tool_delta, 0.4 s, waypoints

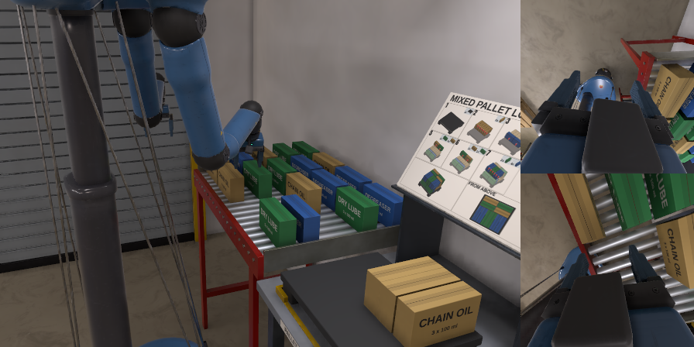R -42 520 1536, -7 93 37, 98 0 19, 76. L -433 503 1878, 0 100 0, 99 0 14, 94. Base. Camera 687, 0 34 94, 100 -1 0

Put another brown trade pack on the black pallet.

R602458556506505485500 B500500500
